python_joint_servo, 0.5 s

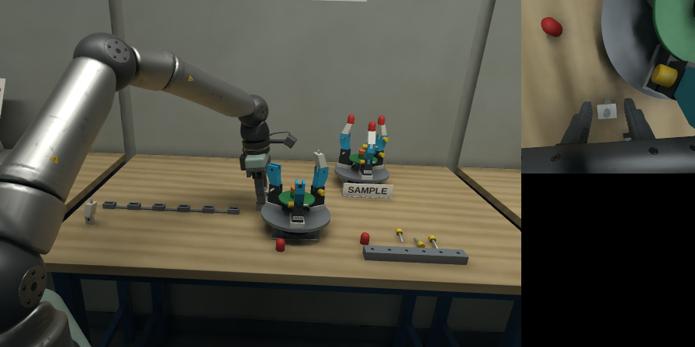R joints -43 49 -42 79 27 59 50, 640 167 43, 9 -11 -99, -76 -64 0, 40. Torso joints 461. Base. Camera 19 -498 465, 63 68 -37, 74 -67 3
arm.servo_j([-0.748, 0.852, -0.725, 1.380, 0.467, 1.036, 0.869])
arm.gripper.move(0.040)
torso.move(0.461)
base.move(0.000, 0.000, 0.000)

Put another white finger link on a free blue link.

arm.servo_j([-0.748, 0.850, -0.724, 1.385, 0.470, 1.029, 0.867])
arm.gripper.move(0.000)
